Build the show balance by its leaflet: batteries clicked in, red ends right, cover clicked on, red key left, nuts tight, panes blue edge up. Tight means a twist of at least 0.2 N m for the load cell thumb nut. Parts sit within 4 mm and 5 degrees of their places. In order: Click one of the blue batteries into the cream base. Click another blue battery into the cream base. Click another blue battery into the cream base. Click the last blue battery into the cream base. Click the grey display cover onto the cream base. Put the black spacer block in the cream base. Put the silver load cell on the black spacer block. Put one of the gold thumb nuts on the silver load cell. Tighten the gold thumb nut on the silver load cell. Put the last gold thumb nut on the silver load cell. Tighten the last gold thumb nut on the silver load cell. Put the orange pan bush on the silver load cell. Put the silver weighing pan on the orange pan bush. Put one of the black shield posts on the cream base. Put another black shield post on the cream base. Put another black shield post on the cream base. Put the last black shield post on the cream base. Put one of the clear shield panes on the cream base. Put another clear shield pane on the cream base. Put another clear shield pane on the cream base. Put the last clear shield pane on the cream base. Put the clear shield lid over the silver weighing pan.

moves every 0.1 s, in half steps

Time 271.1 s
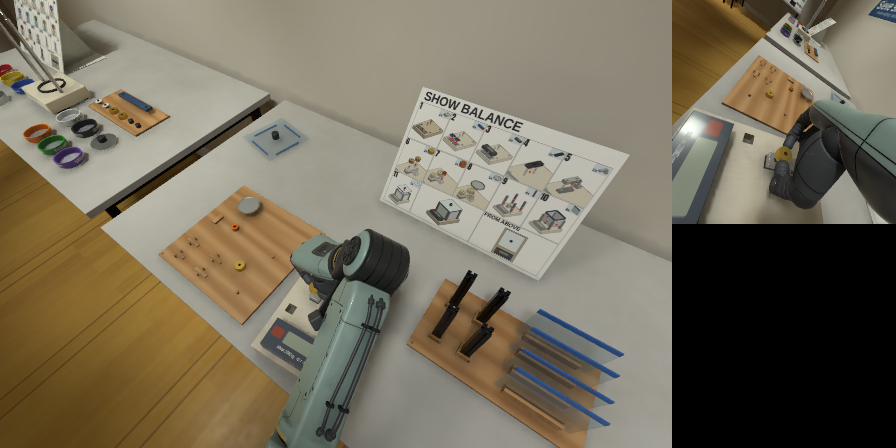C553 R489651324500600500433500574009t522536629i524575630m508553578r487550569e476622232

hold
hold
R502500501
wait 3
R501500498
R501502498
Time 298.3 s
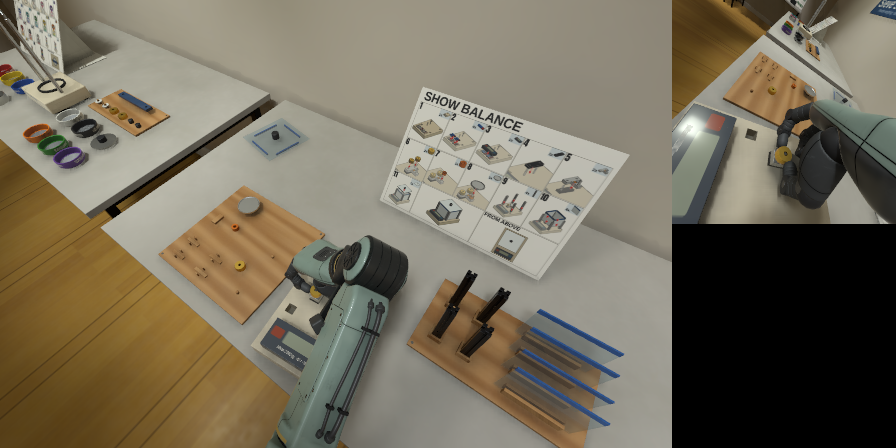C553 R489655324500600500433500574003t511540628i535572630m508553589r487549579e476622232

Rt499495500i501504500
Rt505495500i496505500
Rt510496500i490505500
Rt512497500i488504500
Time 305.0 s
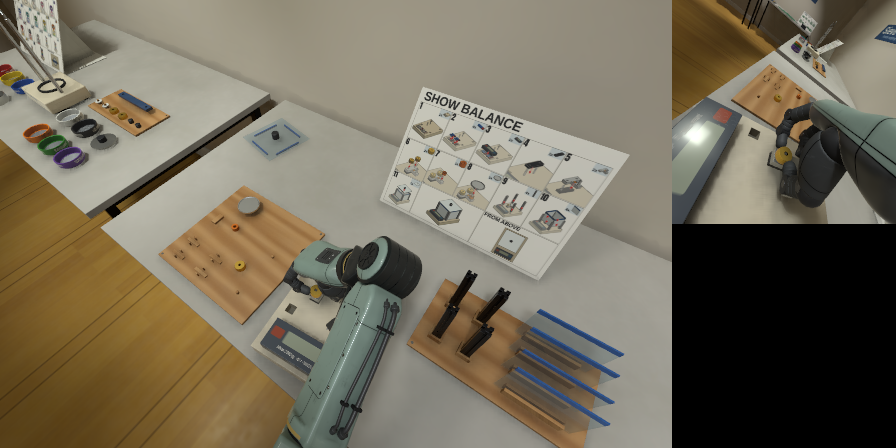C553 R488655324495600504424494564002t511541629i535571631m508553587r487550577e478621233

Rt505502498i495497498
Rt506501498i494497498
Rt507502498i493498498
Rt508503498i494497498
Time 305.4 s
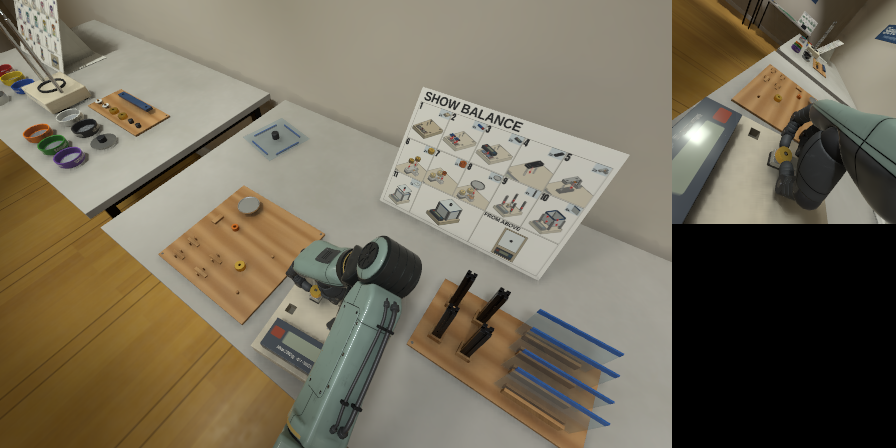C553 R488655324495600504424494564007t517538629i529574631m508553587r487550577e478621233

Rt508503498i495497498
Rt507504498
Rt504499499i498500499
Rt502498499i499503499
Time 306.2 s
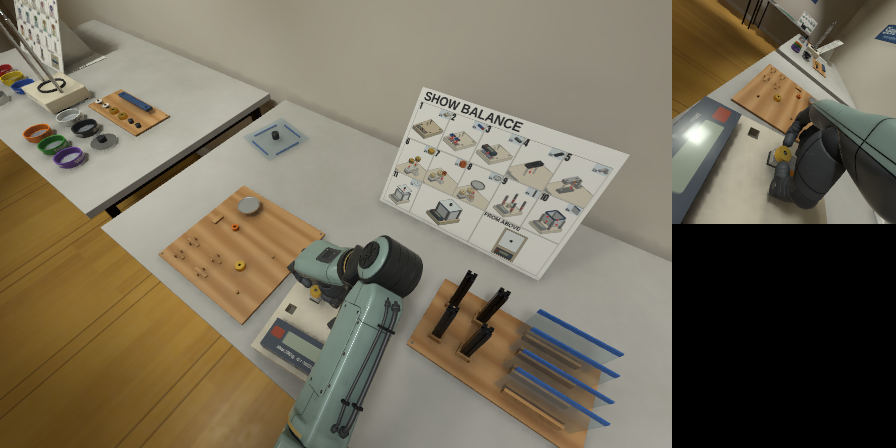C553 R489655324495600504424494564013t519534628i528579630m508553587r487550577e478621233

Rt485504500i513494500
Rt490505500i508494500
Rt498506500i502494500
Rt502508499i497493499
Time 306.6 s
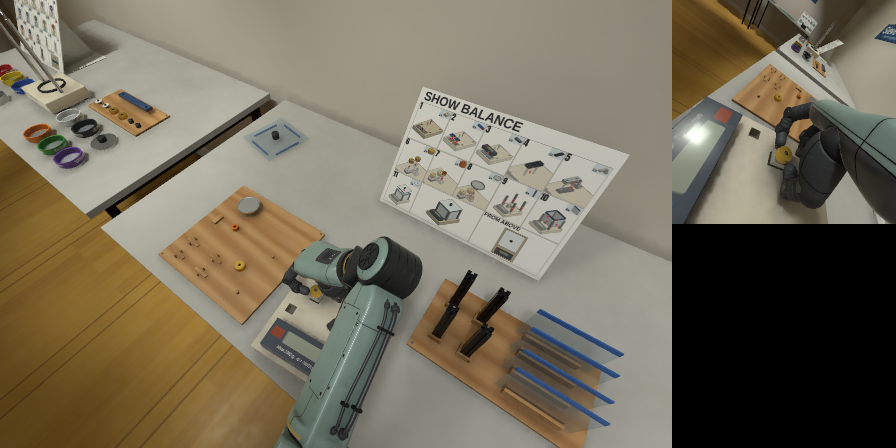C553 R489655324495600504424494565007t509537629i538573630m508553587r487550577e478621233

Rt503509498i495493498
Rt503505499i496495498
Rt503503499i496497498
Rt505502498i496497498
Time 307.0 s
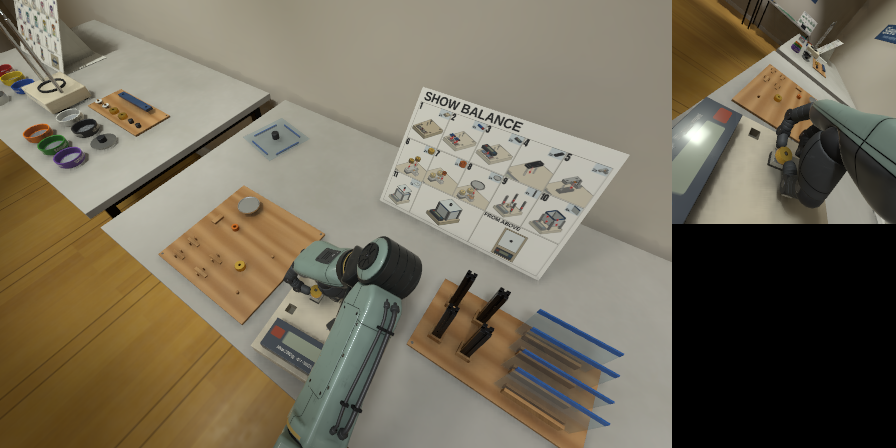C553 R488655324495600504424494565002t511541629i535571631m508553587r487550577e478621233

Rt506501498i495498498
Rt507501498i494498498
Rt508502498i493498498
Rt508503498i494497498
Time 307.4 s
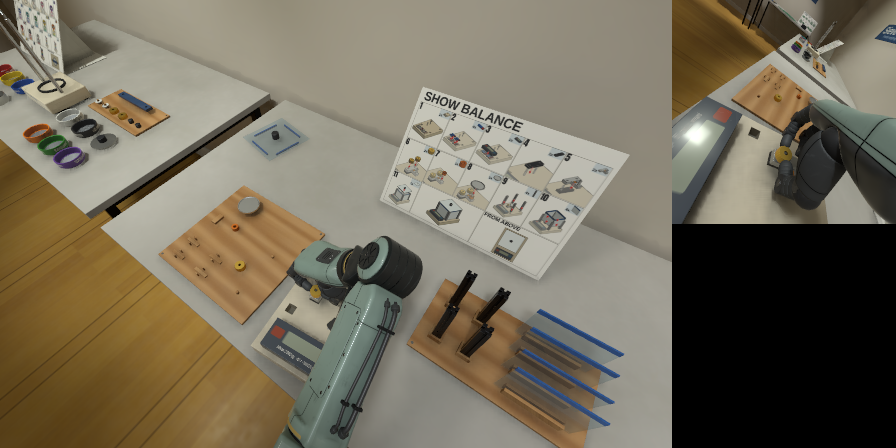C553 R489655324495600504424494564006t517538628i529574631m508553587r487550577e478621233

Rt507503498i495496498
Rt506504498i498495498
Rt503499500i499501500
Rt501497500i499504500
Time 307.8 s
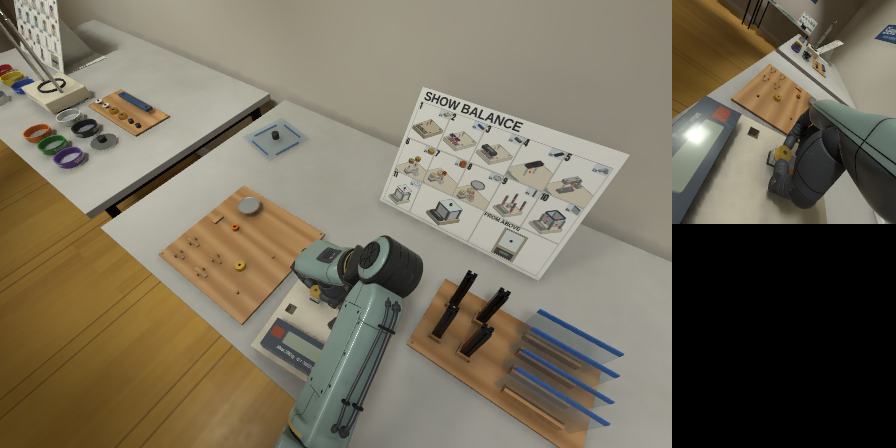C553 R489655325495600504424494564009t524536629i524576631m508553587r487550577e478621233

Ri500504499
Rt495499499i504503499
Rt488501500i510499500
Rt485503500i514496500
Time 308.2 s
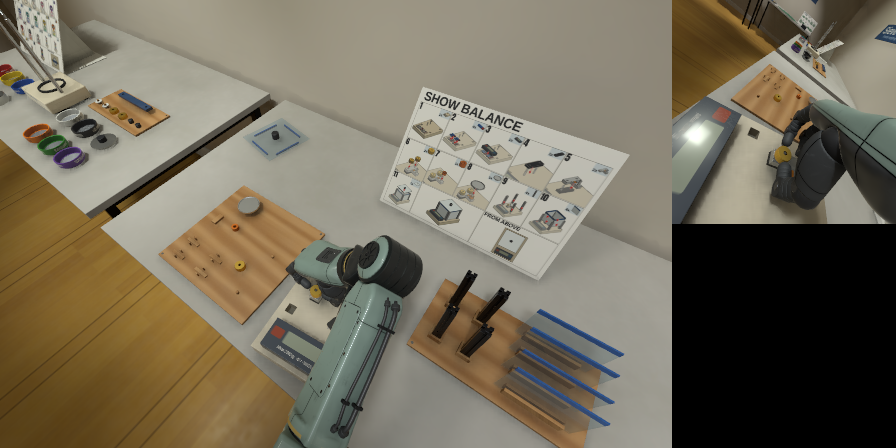C553 R489655325495600504424494564012t516535628i531578630m508553587r487550577e478621233

Rt488504500i511494500
Rt495505499i504494499
Rt500507499i498493499
Rt503508499i496493499
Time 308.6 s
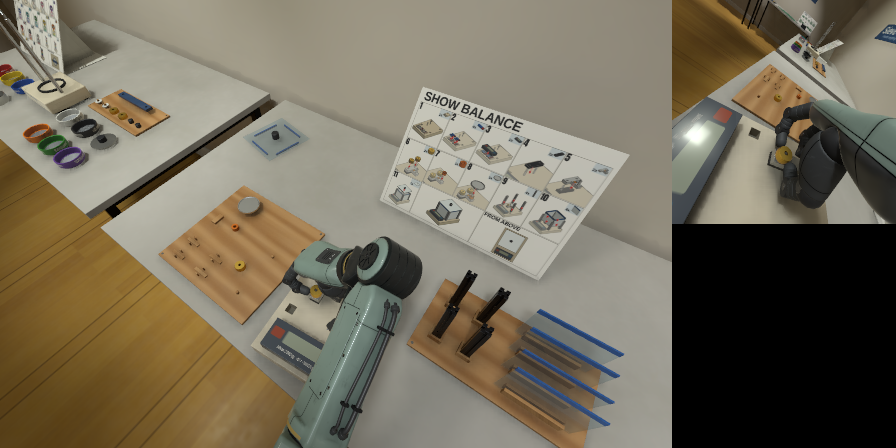C553 R488655324495600504424494565003t510540628i537571630m508553587r487550577e478621233

Rt503506499i496494499
Rt503504499i496496499
Rt504503498i495497498
Rt506502498i495497498
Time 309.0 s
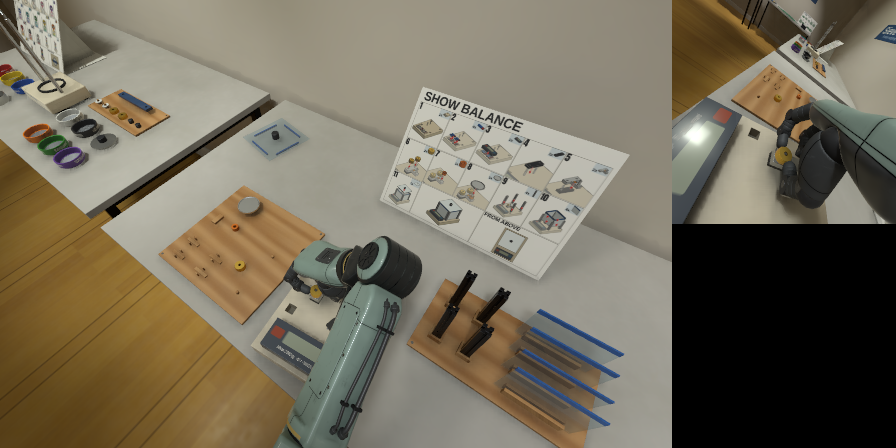C553 R488655324495600504424494564004t512540629i534572631m508553587r487550577e478621233

Rt507502498i494497497
Rt508502498i494497498
Rt508503498i494497498
Rt508503498i495496498
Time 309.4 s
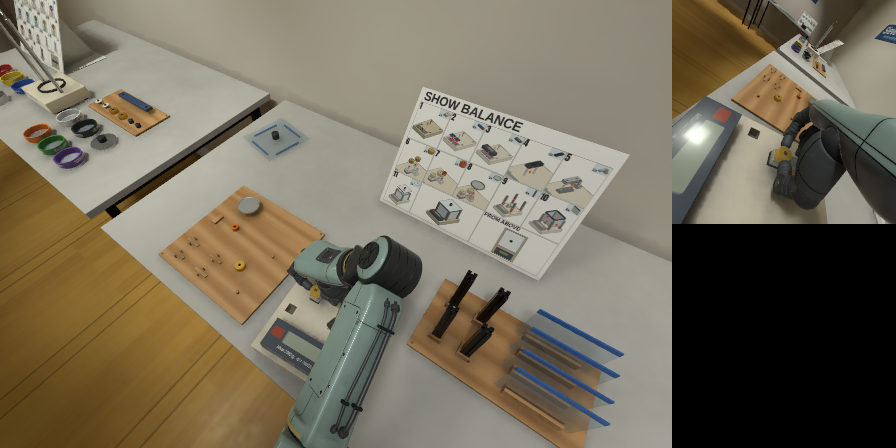C553 R489655324495600504424494564007t519537629i528574631m508553587r487550577e478621233

R500500500t506504498
Rt503504498i499496498
Rt501501499i499500499
Rt501498499i499504500
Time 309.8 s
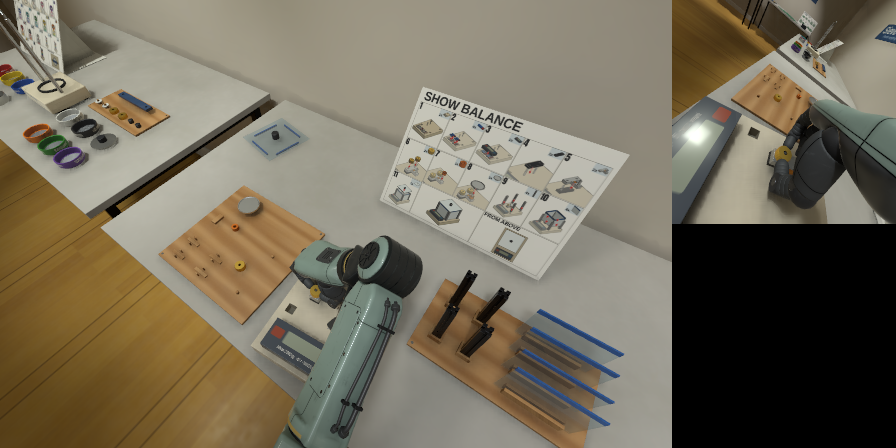C553 R489655324495600504424494564009t523536629i524575630m508553587r487550577e478621233

Rt501497499i499505500
hold
Rt499499500
Ri501500500
hold
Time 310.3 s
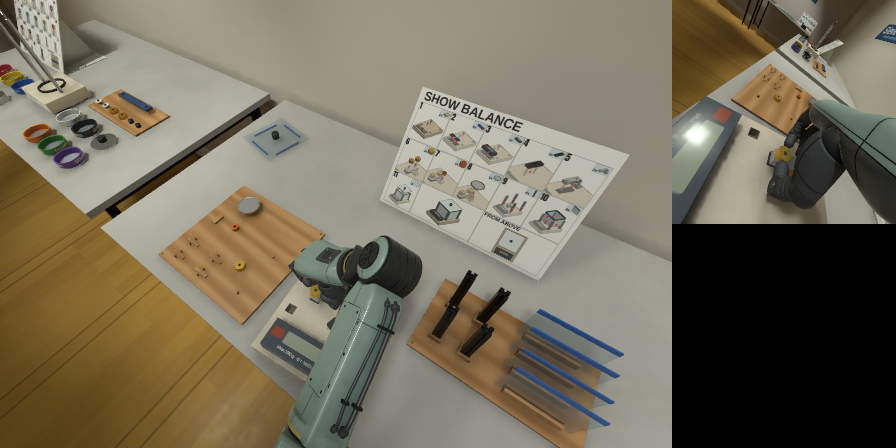C553 R489655324495600504424494564014t523533628i524580631m508553587r487550577e478621233

Ri500501500
Rt499499501m500500503r500499502
hold
Rt499501501i500498500r500499502
Rt499505500i500495500
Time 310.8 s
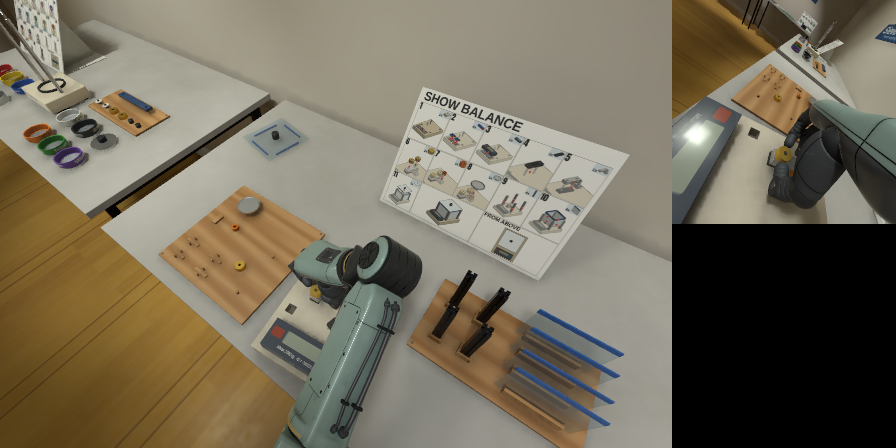C553 R489655324495600504424494564015t522533629i523580631m508553589r487548579e478621233

Rt500505500i500495500
Ri500495500
Rt501497500i501495500
Rt501504497i501494497m500500499r500500499
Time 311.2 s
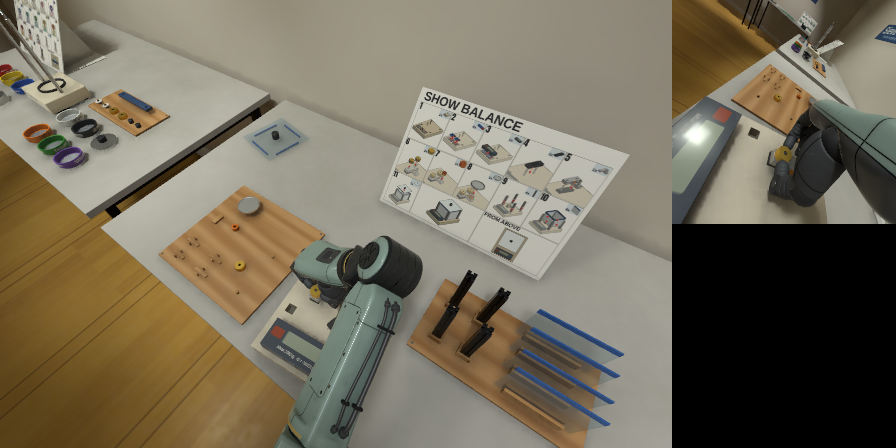C553 R489655324495600504424494564010t522535629i524575631m508553589r487548580e478621233

Rt502513494i503487493m500500496r500500497
Rt502521490i504481488r500500496
Rm500500496
Rt502521490i503480489m500500496r500500497
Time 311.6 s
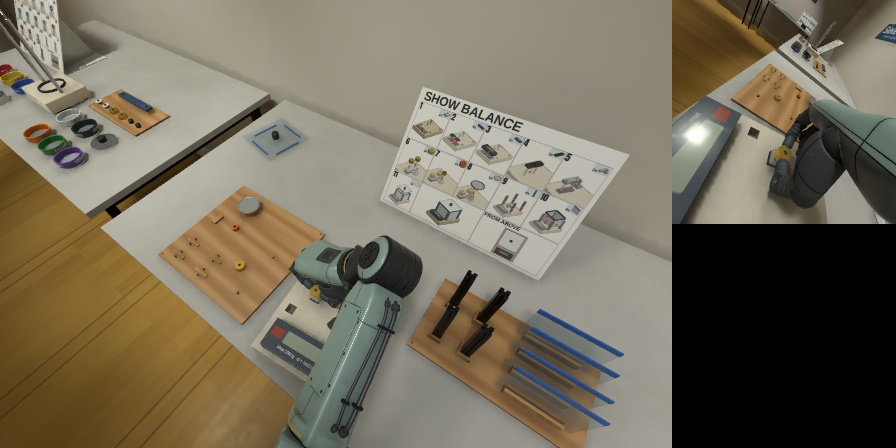C553 R489655325495600504424494564007t523537628i526574630m508553585r487548576e478621233

Rm500500496r500500497
Rm500500496r500500497
Rm500500496r500501497
Rr500501497
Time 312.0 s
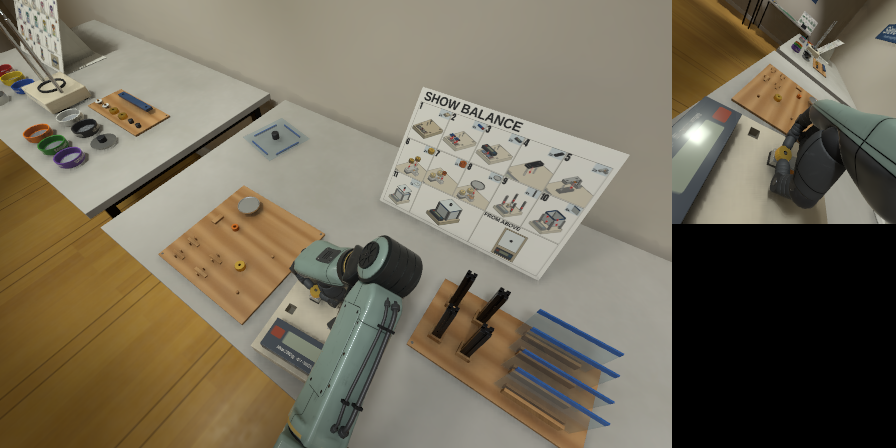C553 R489655324495600504424494564007t522537628i525574631m508553579r487549572e478621233

Rm500500497r500501497
hold
Rm500501498r500501498
hold
hold
Rm500500499r500502499
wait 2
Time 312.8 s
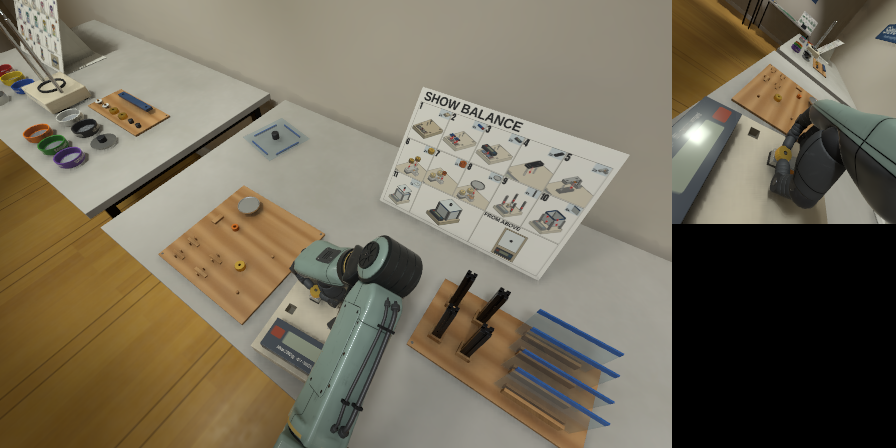C553 R489655324495600504424494564008t522537628i525574631m508554576r487552567e478621233

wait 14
R500500500500504500500
R500500500500508500500
R500500500500508500500
R500500500500508500500
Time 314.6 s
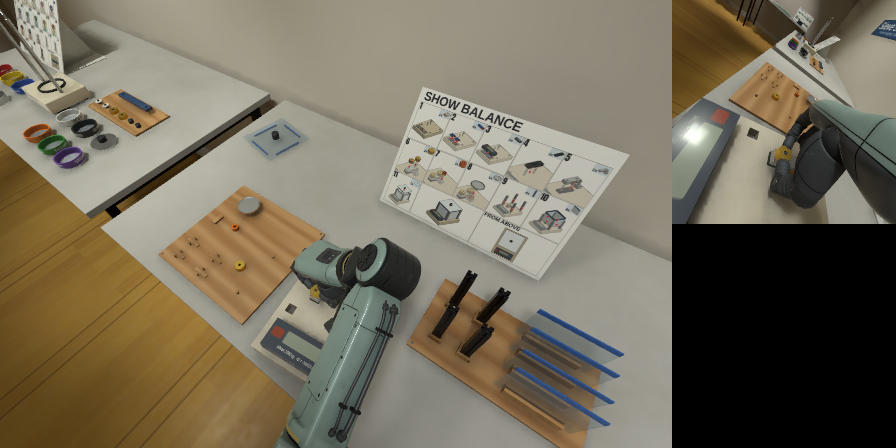C553 R489655324495600504427494568008t522537628i525574631m508554576r487552567e477621232

R500500500500508500500
R500500500500508500500
R500500500500508500500
R500500500500506500500
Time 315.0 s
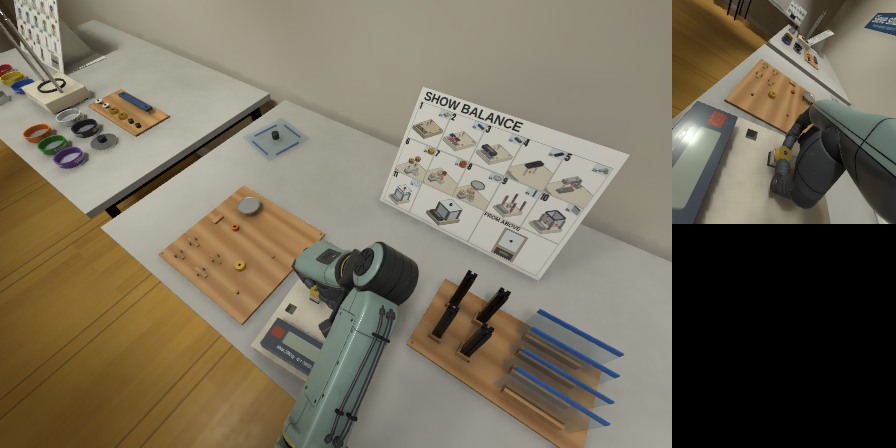C553 R489655324496600504431494572008t522537628i525574631m508554576r487552567e476622231

R500500500500506500500
R500500500500508500500
R500500500500508500500
R500500500500508500500
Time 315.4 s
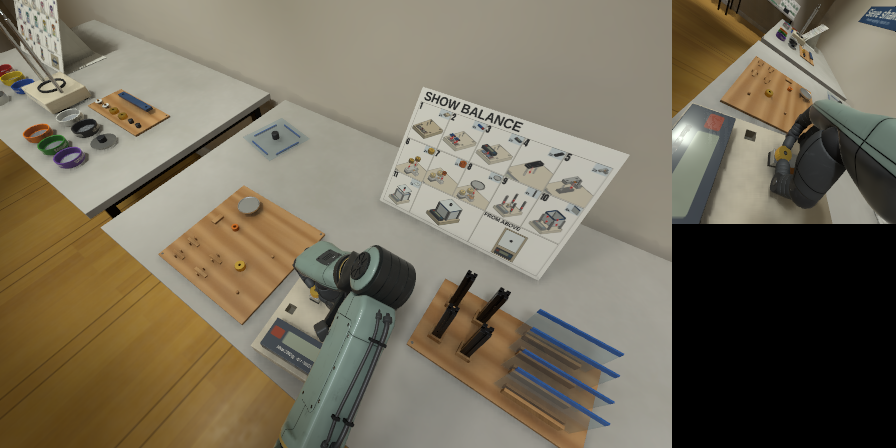C553 R489655324496600504435494576008t522537628i525574631m508554576r487552567e476623229

R500500500500508500500
R500500500500508500500
R500500500500508500500
R500500500500508500500
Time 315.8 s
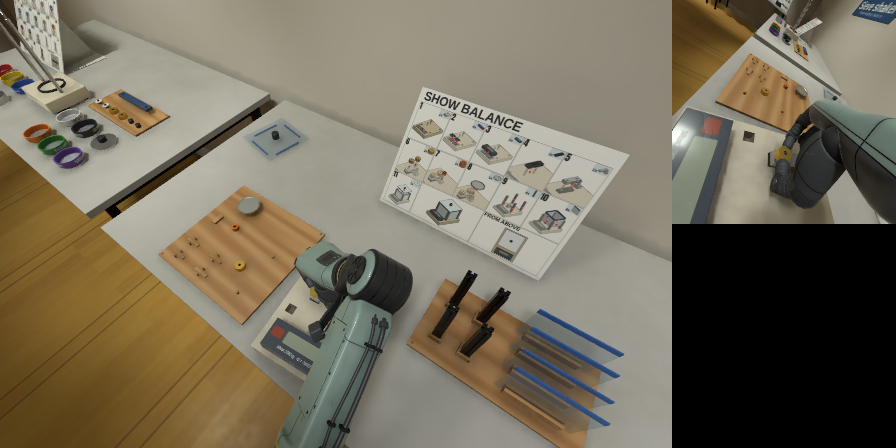C553 R489655324496600504440494579008t522537628i525574631m508554576r487552567e475623228

R500500500499508502500
R500500500499506502500
R499500502500506500500
R499500502500508500500
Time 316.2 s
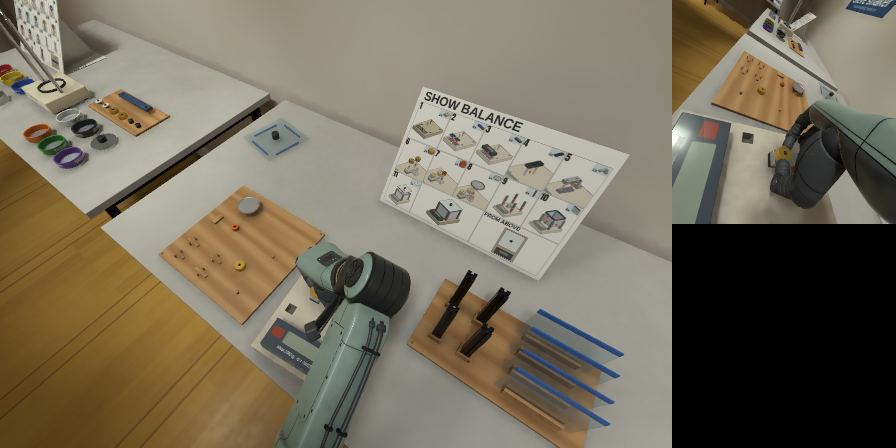C553 R489655324495600504444494583008t522537628i525574631m508554576r487552567e474624227

R500500500500508500500
R500500500500508500500
R499500502500508500500
R499500502500508500500
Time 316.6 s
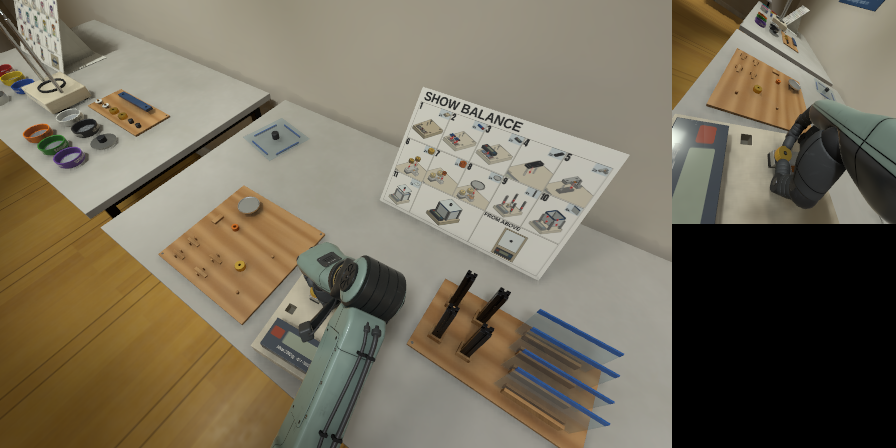C553 R489655324496600504448494585008t522537628i525574631m508554576r487552567e473624225

R500500500500508500500
R500500500500508500500
R499500502500506500500
hold
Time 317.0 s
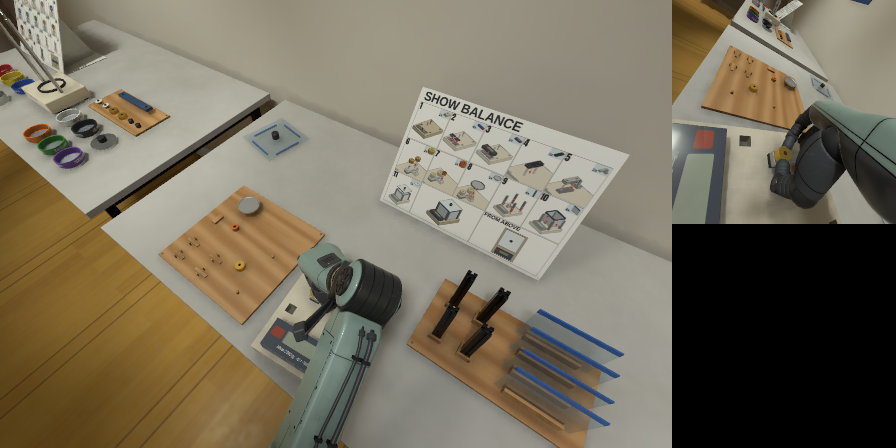C553 R489655324496600504453494588008t522537629i525574631m508554576r487552567e472625224

hold
Rt501512495i501488495
Rt500501500i500499500
Rt500499500i500501500
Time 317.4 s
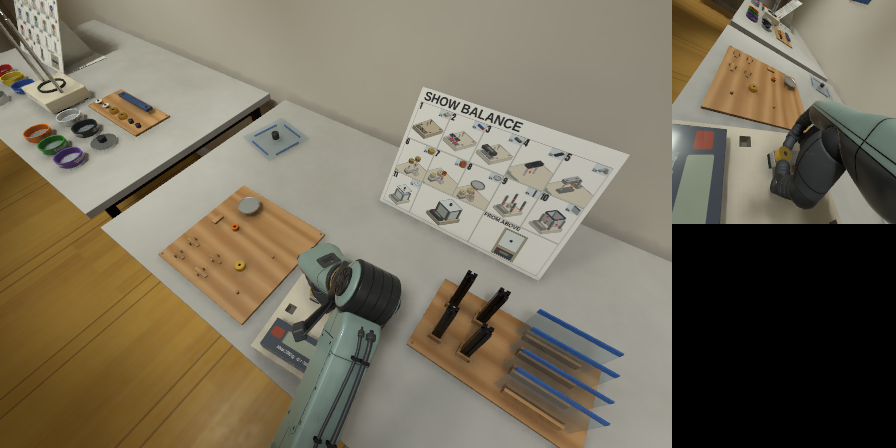C553 R489655324496600504454494589008t522536629i524574631m508554576r487552567e472625224

hold
Rt500499499i500501499
hold
Rt500495502i500504500
Rt501491502i499509500m500499506r500498505
Rt500488501i498510500m500499507r500497508
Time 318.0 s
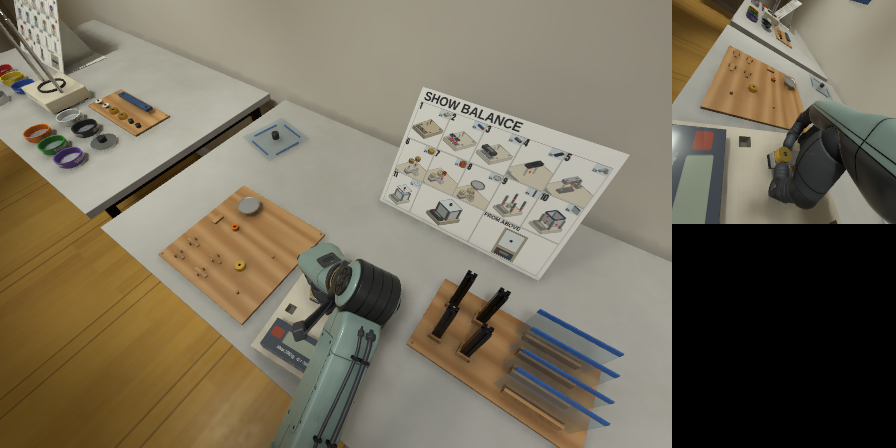C553 R489655324496600504454494589017t522530630i524580631m508553577r487552569e472625224

Rt500494500m500500507r500497508
Rt500500499m500500507r500499506
Rm500500507r500499504
Rt500502499r500500503
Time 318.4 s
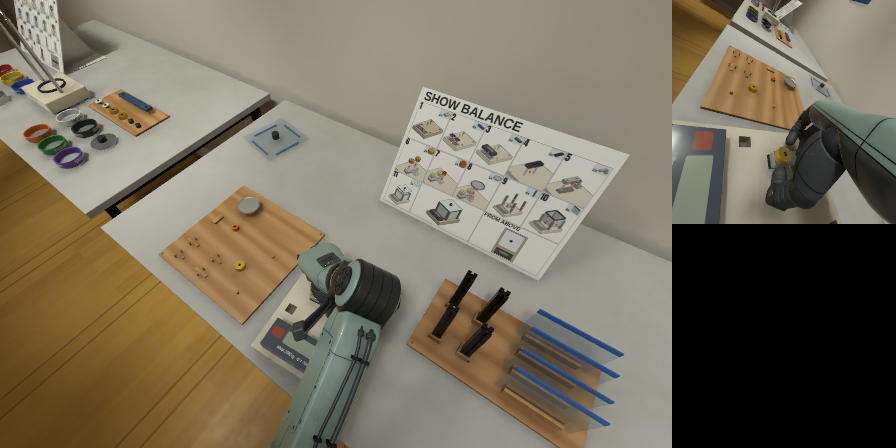C553 R489655324496600504454494589025t522525630i522586630m508553587r487549578e472625224

hold
Rr500500501
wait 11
R500500500500486500500
R500500500501474498500
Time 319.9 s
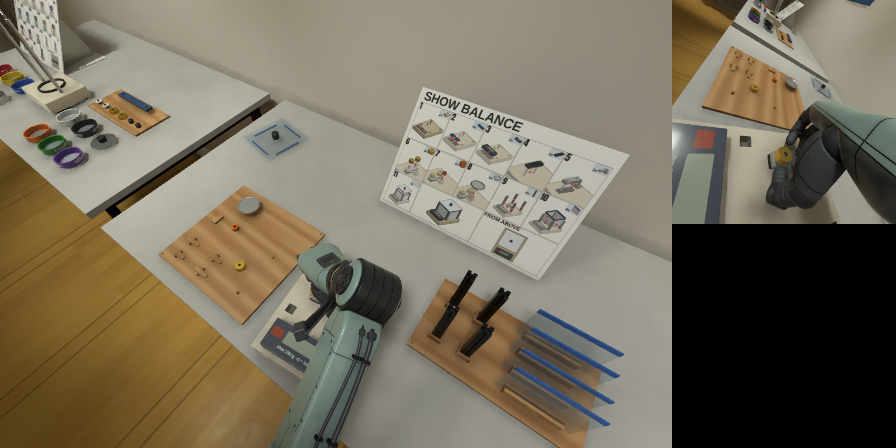C553 R489655324496600504450494586024t522526629i522586630m508553589r487548580e473624225

R500498500501468498500
R500500500500468500500
R499500502500468500500
R499500502501468498500
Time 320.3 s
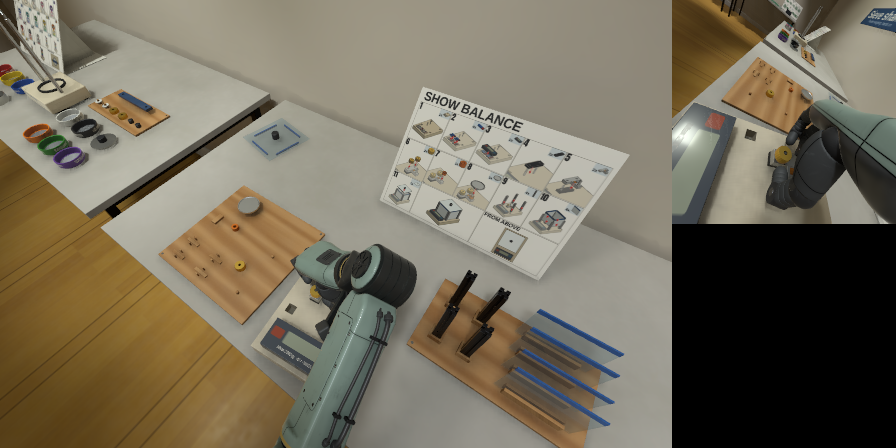C553 R489655324496600504431494572024t522526629i522586630m508553589r487548580e477622231

R500498500501468498500
R500498500500468500500
R497500501502468501500
R499500502503470499500
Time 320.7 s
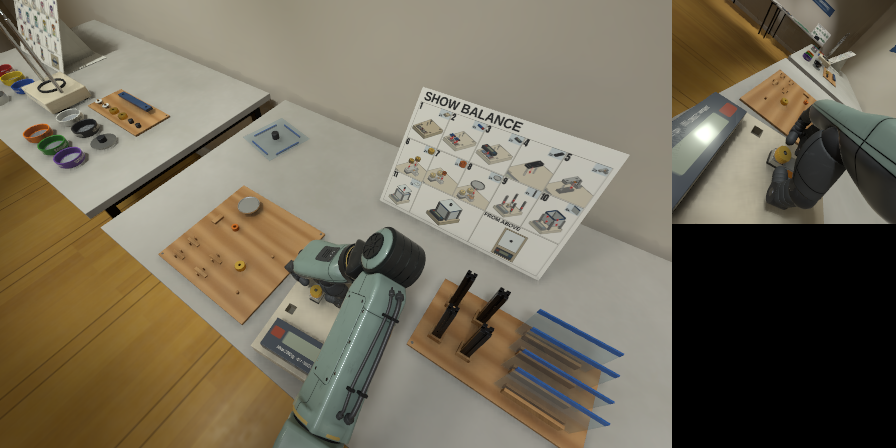C553 R488655325495600504415494552024t522526629i522586630m508553589r487548580e480619237

R500500500501470498500
R500498500500470500500
R500498500500482500500
R500500500
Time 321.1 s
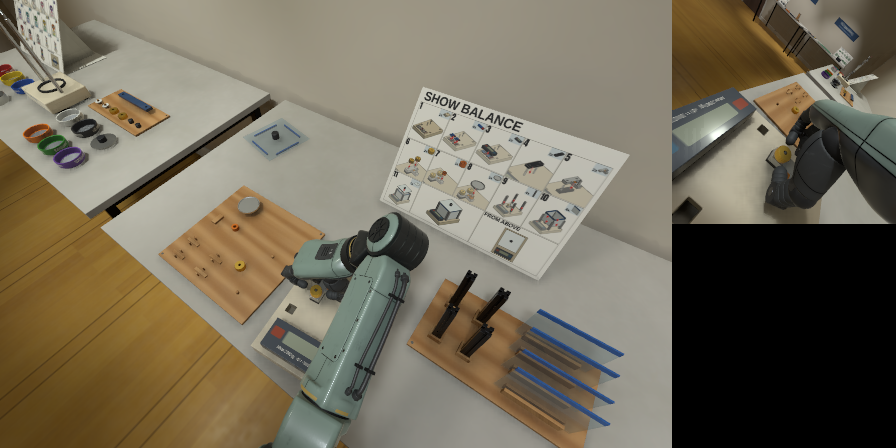C553 R488655325495600504406494534024t523526629i522586630m508553589r487548580e482616242

hold
hold
Rt499504500i500496500
Rt500505500i501495500
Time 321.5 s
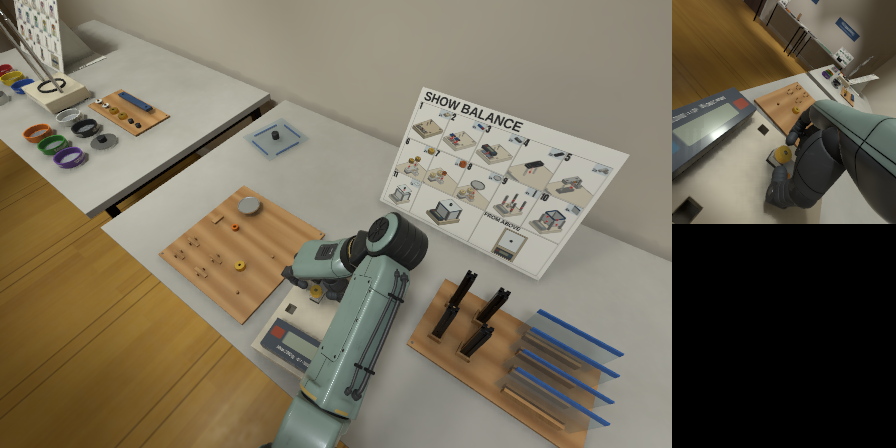C553 R488655325495600504406494535022t523528629i522584630m508553589r487548580e482616242

Ri501495500
Ri501495500
Rt499502499i500495500
Rt499502499i500495500
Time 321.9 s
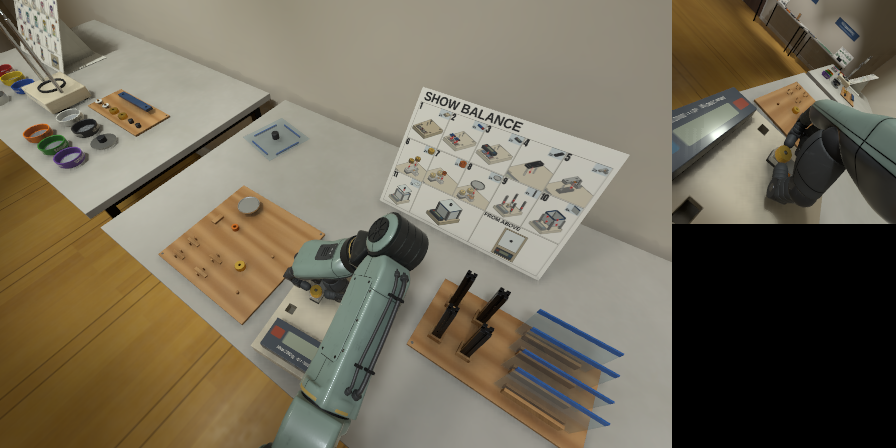C553 R488655325495600504406494535015t523531629i523578630m508553589r487548580e482616242

Rt499503500i500495500
Rt499504500i500499500
Rt499504500i500501500
Rt499504500
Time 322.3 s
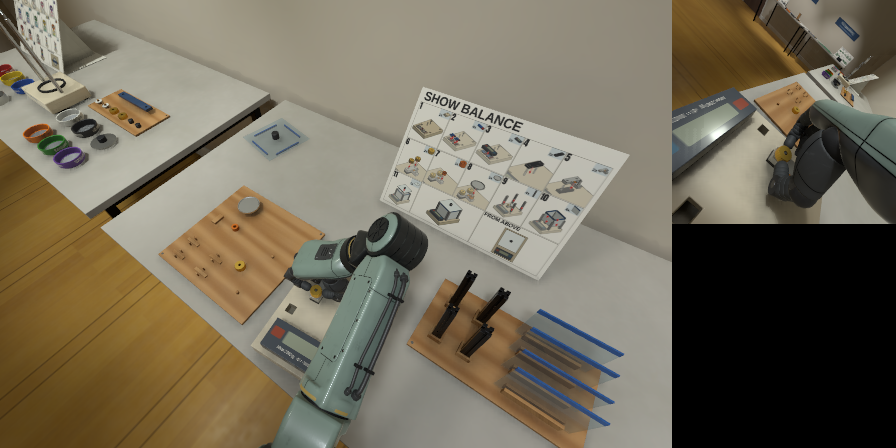C553 R488655325495600504406494535012t523534629i523577631m508553589r487548580e482616242

Rt499502500
Rt500504498i501494498m500500499r500500499
Rt500511494i502487494m500500496r500500497
Rt501518491i503481490r500500496
Rt501519491i504481489m500500496
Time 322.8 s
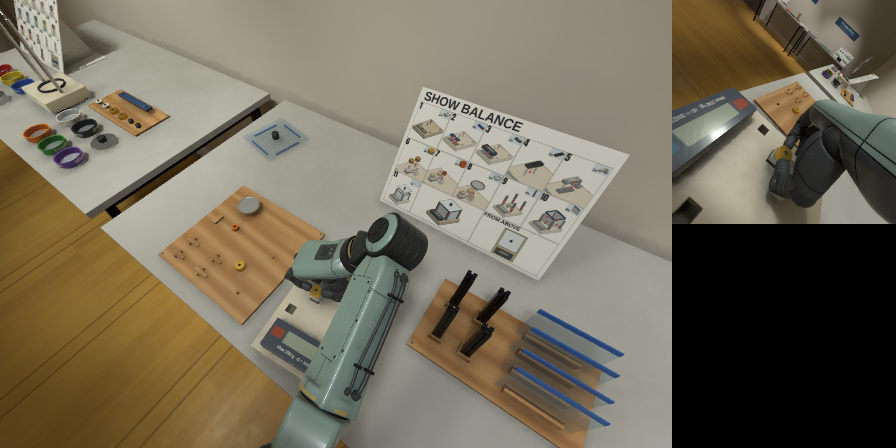C553 R488655325495600504406494535008t523537628i524575630m508553586r487548577e482616242

Rt501520491i504480490m500500496r500500497
Rm500500496r500500497
Ri504480489m500500496r500500497
Rm500500496r500501497
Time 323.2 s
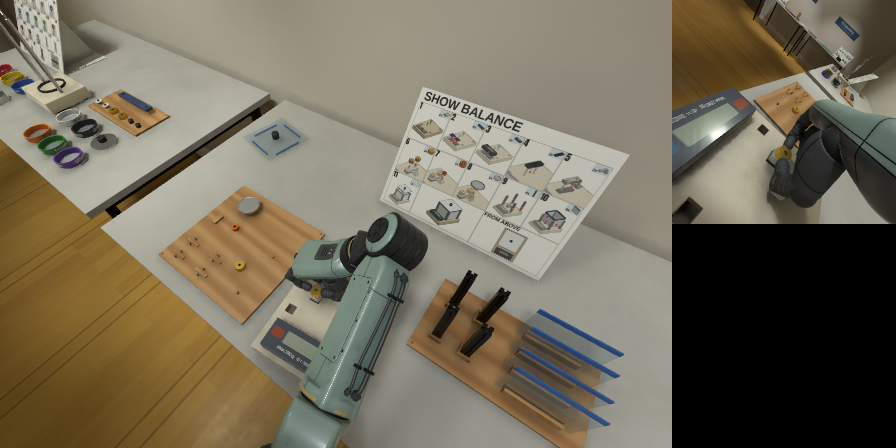C553 R488655325495600504407494535007t523538628i524575631m508553581r487548573e482616242

Rr500501497
Rm500500497r500501497
hold
Rm500501498r500501498
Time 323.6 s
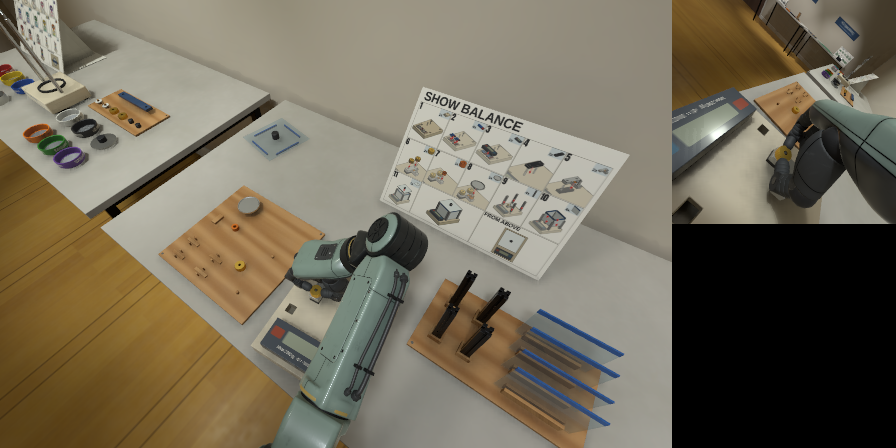C553 R488655325495600504407494535007t523538628i524575631m508553577r487550569e482616242

hold
hold
Rr500501499
R500500500500500500500
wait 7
R500500500500500500500
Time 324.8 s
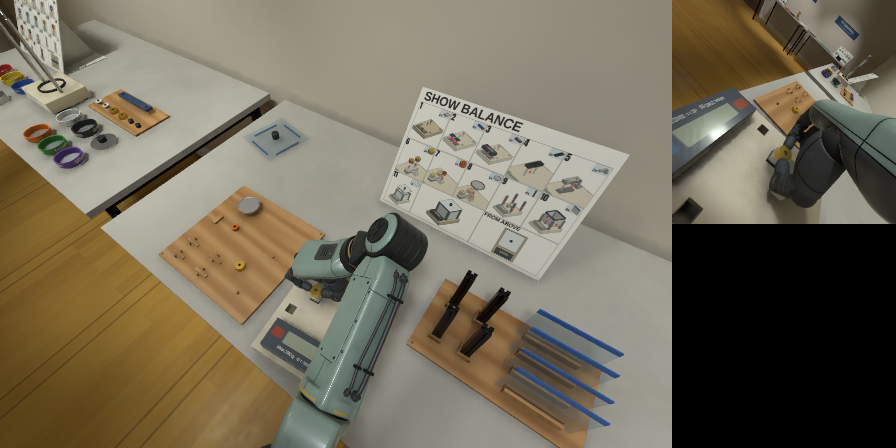C553 R488655325496600504407494536007t523538628i524575631m508554576r487551568e482616242

hold
hold
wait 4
R500500500500502500500
R500500500500504500500
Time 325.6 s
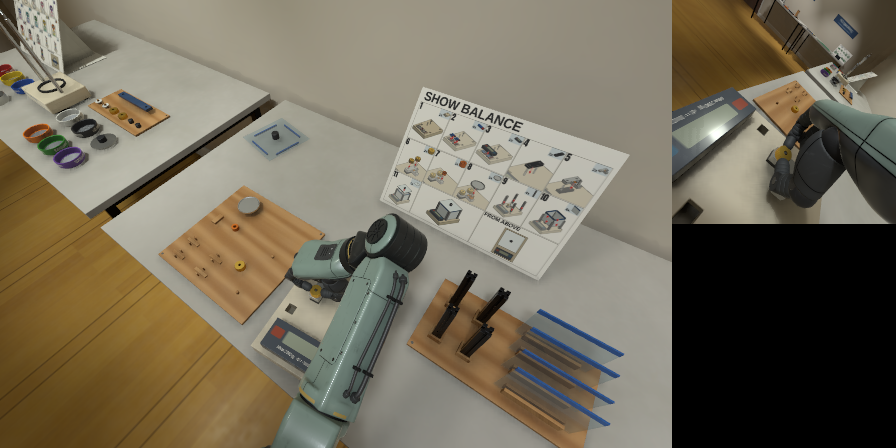C553 R488655325496600504407495537007t523538628i524575631m508554576r487551568e482617241

R500500500500506500500
R500500500500506500500
R500500500500506500500t502518491i504481490m500500499
R502500501499508502500t502513493i503485492m500501498r500501499
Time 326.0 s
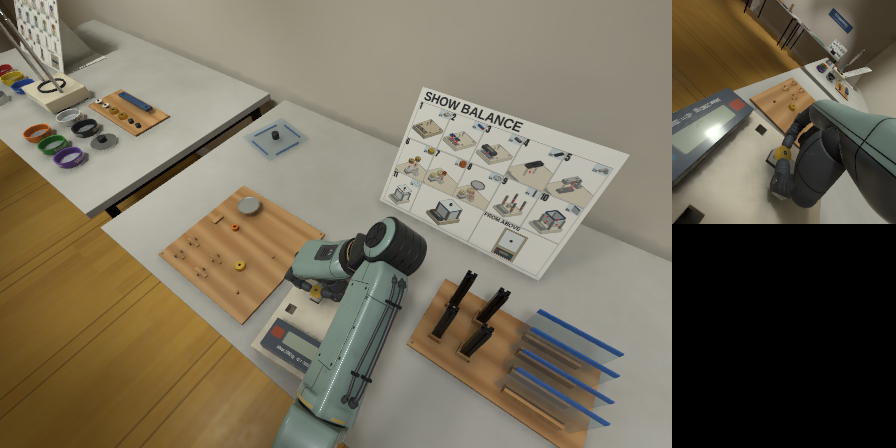C553 R488655325496600505409495542007t522538628i529574631m508554576r487551568e481617240

R500500500499508502500t501509496i499489495r500501498
R499500497500508500500t502511494i497488493r500501499
R500500500500508500500t502511495i500488494
R500500500500506500500t501508497i501491496m500500501
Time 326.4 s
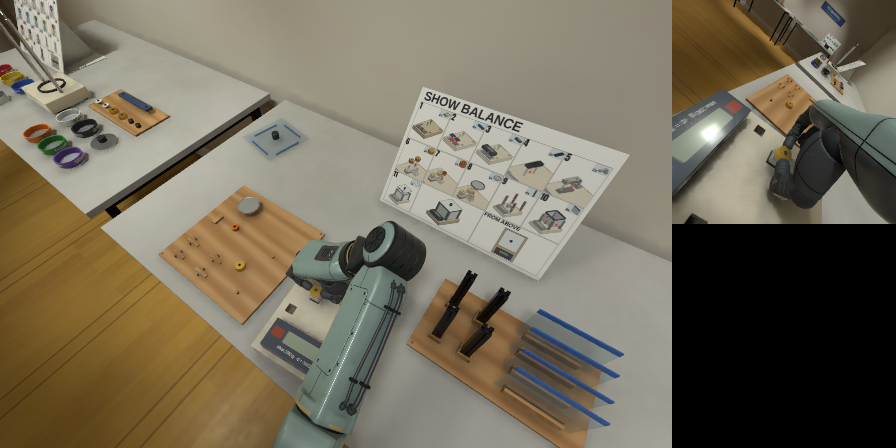C553 R488655325496600504412494547008t523537628i524574630m508555574r487552566e480618238

R500500500500506500500
R500500500500508500500m500499501r500499501
R500500500500508500500
R502500501500508500500
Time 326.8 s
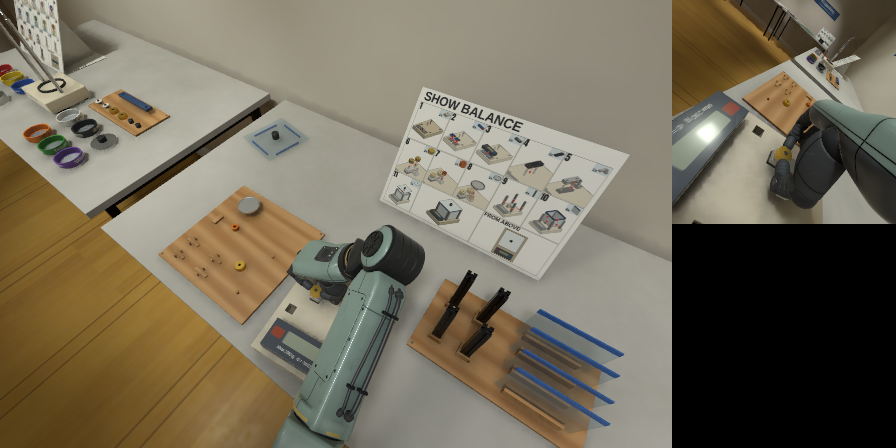C553 R488655324496600504415495552008t522537628i524574630m508554575r487552567e480619237

R502500501499508502500
R500500500499508502500
R500500500500506500500t502511495i502489495
R500500500500506500500t502509496i502491496
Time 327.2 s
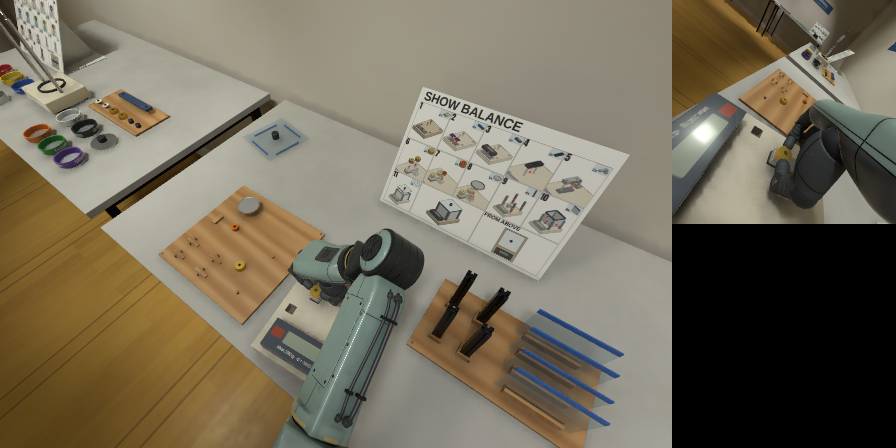C553 R488655324496600504418494557008t523537628i524574630m508554575r487552567e479620236

R500500500500508500500
R500500500500508500500
R500500500500508500500
R500500500500508500500
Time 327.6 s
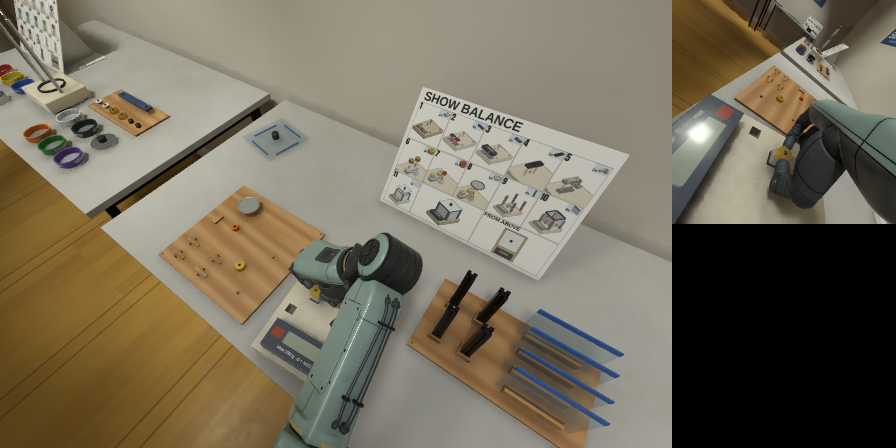C553 R489655324496600504421494562008t523537628i524574630m508554575r487552567e478620234

R500500500500508500500
R500500500499508502500
R500500500499508502500
R500500500500508500500
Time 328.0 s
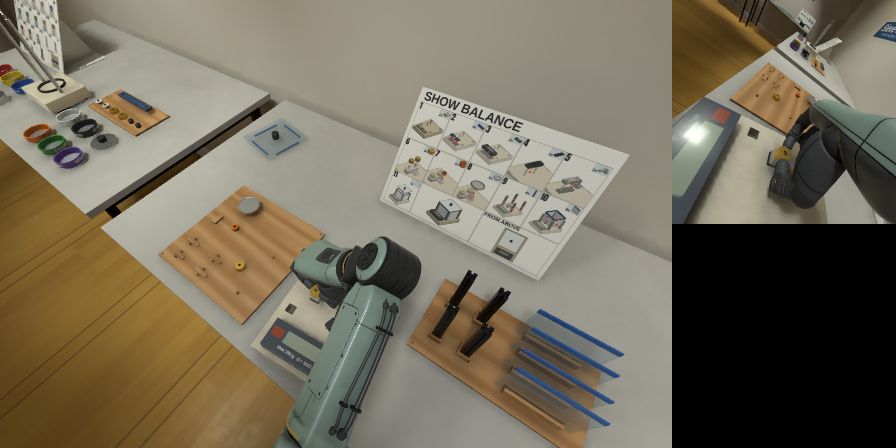C553 R489655324496600504425494566008t523537628i524574630m508554575r487552567e478621233

R500500500500506500500
R500500500500504500500
hold
R500500500500502500500
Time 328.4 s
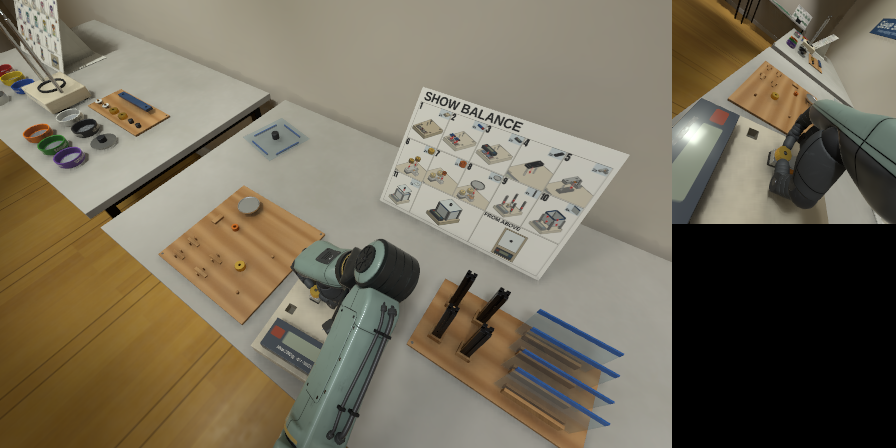C553 R489655324496600504427494568008t523537628i524574630m508554575r487552567e477622232

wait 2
Rt501504498i501496498
Rt500499500i500499500
Ri500501500
Rt500499500
Rt500499500i500501500
Rt500499500i500501500
Rt500495500i499505499m500500501r500500501
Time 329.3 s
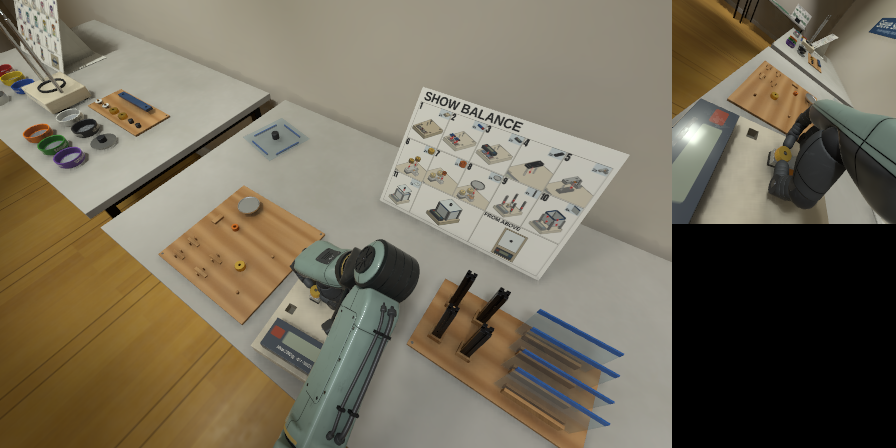C553 R489655324496600504428494569012t523534628i524577631m508554575r487552567e477622232

Rt500491500i498510499m500499506r500498506
Rt499490502i498510500m500498509r500497508
Rt499495500i499506500m500498509r500497508
Rm500500507r500499506
